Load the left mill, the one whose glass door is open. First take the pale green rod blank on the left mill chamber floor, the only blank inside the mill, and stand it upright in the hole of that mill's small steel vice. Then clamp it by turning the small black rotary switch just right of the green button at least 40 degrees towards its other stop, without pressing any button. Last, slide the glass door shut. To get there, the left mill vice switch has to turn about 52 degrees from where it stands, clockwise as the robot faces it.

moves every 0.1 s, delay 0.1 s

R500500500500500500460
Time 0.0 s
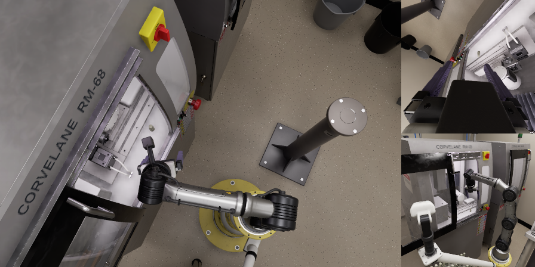C577 R476758287502591542401508487080e545714248

R499501501500503502460
R498504502501508504460
R496507503502515509471
R493511505503523514500
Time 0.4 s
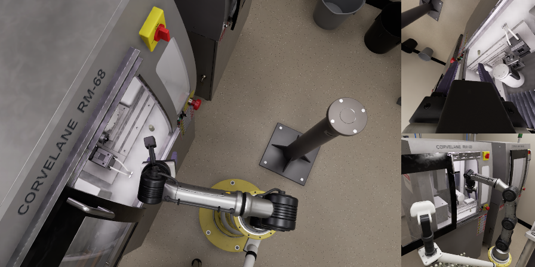C577 R475759288501590544400501500035e545714248

R492513507503529517500
R491514508504531518500
R491516508504532519500
R490517508503532520500
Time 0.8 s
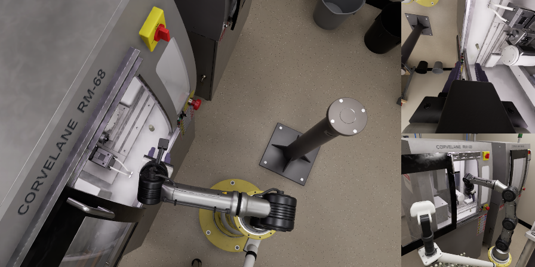C577 R471766291498587549414474544034e544714248

R490517509502531521500
R490518510502531521500
R489519510501531522500
R489519510501531522500
